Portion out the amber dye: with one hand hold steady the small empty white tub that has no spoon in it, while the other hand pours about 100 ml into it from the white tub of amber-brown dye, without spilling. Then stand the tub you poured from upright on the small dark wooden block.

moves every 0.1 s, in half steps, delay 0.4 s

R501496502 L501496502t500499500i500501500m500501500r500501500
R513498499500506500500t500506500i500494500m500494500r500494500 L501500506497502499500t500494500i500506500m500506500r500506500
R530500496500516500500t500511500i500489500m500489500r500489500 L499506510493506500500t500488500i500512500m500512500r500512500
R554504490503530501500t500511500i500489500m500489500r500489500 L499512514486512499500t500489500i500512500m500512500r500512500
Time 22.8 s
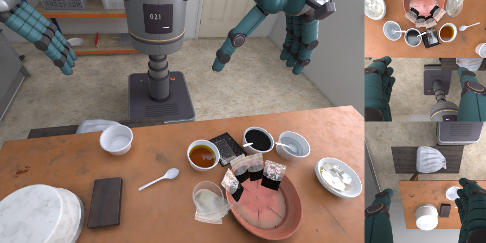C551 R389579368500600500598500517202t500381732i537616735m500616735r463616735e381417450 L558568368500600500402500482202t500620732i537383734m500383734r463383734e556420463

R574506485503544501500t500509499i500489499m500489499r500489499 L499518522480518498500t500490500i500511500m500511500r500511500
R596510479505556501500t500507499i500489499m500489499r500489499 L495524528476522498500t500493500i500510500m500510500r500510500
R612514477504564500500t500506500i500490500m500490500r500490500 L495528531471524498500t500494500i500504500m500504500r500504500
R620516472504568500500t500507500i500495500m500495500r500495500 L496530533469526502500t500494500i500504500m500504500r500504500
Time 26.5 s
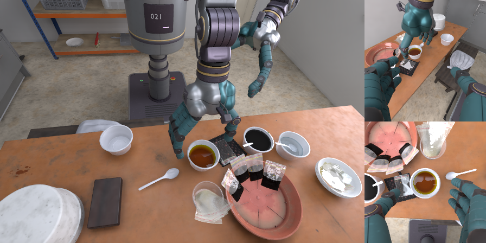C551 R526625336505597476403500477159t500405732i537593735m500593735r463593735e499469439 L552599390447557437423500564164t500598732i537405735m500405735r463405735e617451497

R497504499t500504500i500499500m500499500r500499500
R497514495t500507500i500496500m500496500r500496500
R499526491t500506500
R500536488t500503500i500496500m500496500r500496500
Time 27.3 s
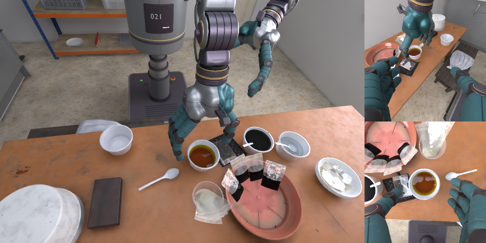C551 R525628334505597477403499477152t500410732i537590735m500590735r463590735e498472437 L551598390448557437423500564164t500598732i537405735m500405735r463405735e617451497

R499518494t500509500i500490500m500490500r500490500 L497496502
R498514497t500510500i500495500m500495500r500495500
R499506498t500507500i500495500m500495500r500495500
Rt500497501i500499500m500499500r500499500
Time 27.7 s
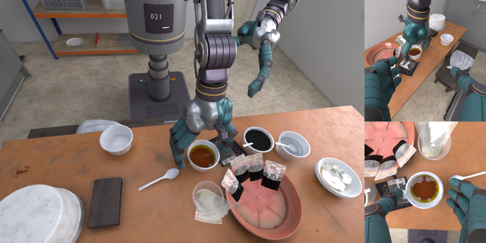C551 R526638331505597477403499477145t500412732i537585735m500586735r463586735e498483434 L551598390448557437423500564164t500598732i537405735m500405735r463405735e617451497

Rt500499501i500497500m500497500r500497500
Rt500501500i500496500m500496500r500496500
Rt500508500i500490500m500490500r500491500
Rt500512500i500488500m500488500r500488500
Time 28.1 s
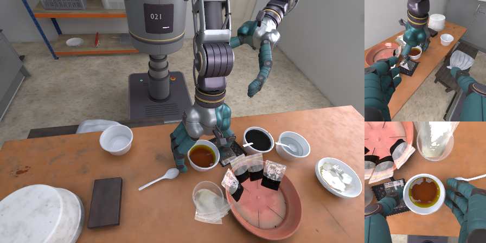C551 R527642330505597477403500477129t500421732i537578735m500578735r463578735e498487433 L551598390448557437423500564164t500598732i537405735m500405735r463405735e617451497

Rt500511500i500488500m500488500r500488500
Rt500509500i500488500m500488500r500488500
Rt500507500i500488500m500488500r500488500
Rt500510500i500488500m500488500r500488500
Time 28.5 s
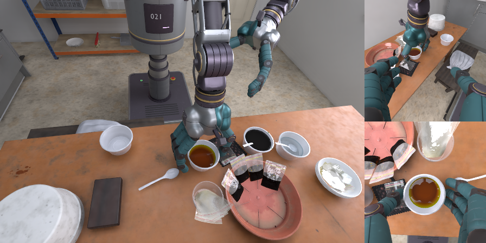C551 R527642330505597476403500477124t500420732i537573735m500573735r463573735e497486433 L551598390447557437423500564164t500598732i537405735m500405735r463405735e617451497

Rt500498500i500488500m500501500r500488500
Ri500488500m500501500r500488500
Ri500488500r500488500
Ri500501500r500488500
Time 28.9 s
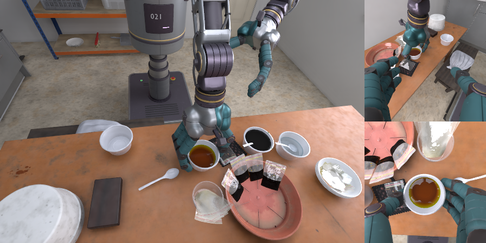C551 R527642330505597476403500477099t500431732i537558735m500559735r463558735e497486433 L551598390447557437423500564164t500598732i537405735m500405735r463405735e617451497

Rt500504500i500501500m500498500r500502500
Rt500508499i500501499m500497499r500504499
Rt500511499i500496499m500496499r500503499
Rt500508499r500499499
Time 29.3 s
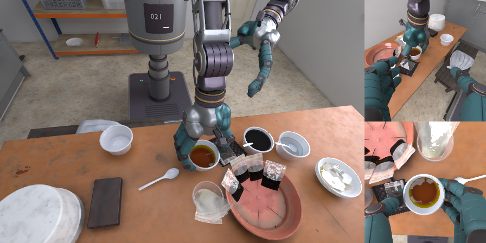C551 R527642330505597476403500477101t500429732i537546735m500559735r463544735e498486433 L551598390447557437423500564164t500598732i537405735m500405735r463405735e617451497

Rt500507500i500493499m500495500r500497500
Ri500492499m500494500r500496500
Rt500506500m500493500
R498496501
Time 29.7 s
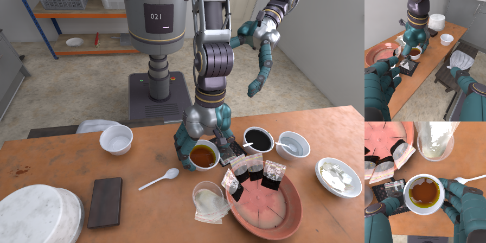C551 R527642330505597476403500477097t500432732i537548735m500558734r463545734e498486433 L551598390447557437423500564164t500598732i537405735m500405735r463405735e617451497

hold
hold
hold
R501496502
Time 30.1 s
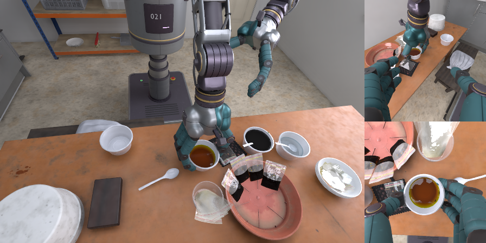C551 R527642330505597476403500477094t500434732i537546735m500556735r463543734e498486433 L551598390447557437423500564164t500598732i537405735m500405735r463405735e617451497

hold
hold
hold
R497486502
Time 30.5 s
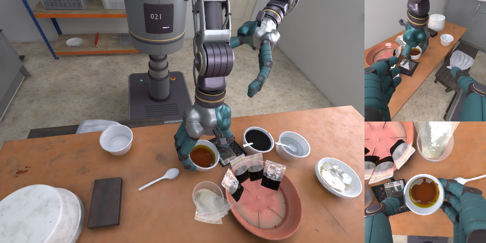C551 R527642329505597476403499477093t500434732i537545735m500555735r463542734e498487433 L551598390447557437423500564164t500598732i537405735m500405735r463405735e617451497

R497474502
R496460500 L497496502
R494450501
R490438503502498499500t500508499r500497499
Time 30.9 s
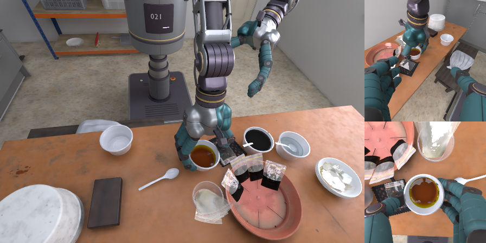C551 R527642329505597476403499477093t500434732i537545735m500555735r463542734e498487433 L551598390447557437423500564164t500598732i537405735m500405735r463405735e617451497

R484432505502496499500 L496496500t500498500i500502500m500502500r500502500
R471428505501492502500e487450505 L487500498500502500500
R457430509501488502500e478444501 L477504492500504500500
R443440512503486501500 L469508486498506501500
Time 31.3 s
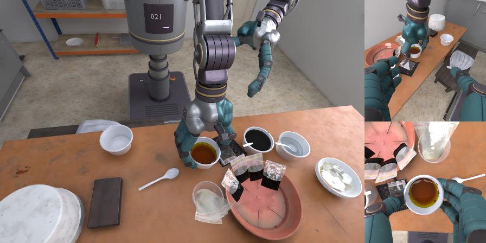C551 R527636330506597476403500477092t500435732i537544735m500555735r463542734e497480434 L551598390447557437423500564164t500598732i537405735m500405735r463405735e617451497

R427456514503484501500 L458510480497508499500
R419476517503482501500 L447516475497512499500
R415488517503480501500 L436520470498514501500
R416494519504478500500 L431524464498516501500
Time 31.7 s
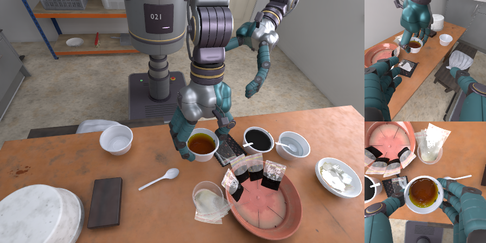C551 R521622331507597476404500471091t500436731i537544735m500555735r463542734e493466435 L549599389446557438424499565161t500596732i537407735m500407735r463407735e616452495

R414494520504476500500 L424524461497518502500e477548432
R413496518503476501500 L422524462497518502500e475552433
R416496519503476501500 L423526463498516501500
R417496520504476500500 L424524461498516501500
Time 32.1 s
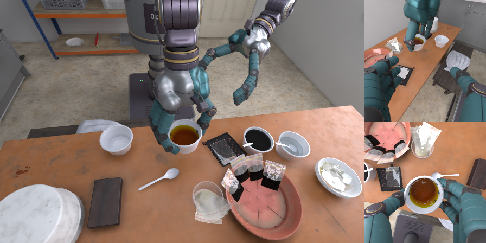C551 R505616334510597476409499458090t500436731i537544735m500555735r463542734e480453431 L538603384440555442431500572161t500596732i537407735m500407735r463407735e615459486

R413496518504476500500 L421524460497516502500
R413496518503476498500 L423528459498516501500
R416496519503478498500 L423528459498516501500e447550432
R416496519502480499500 L423526459498516501500e444552435
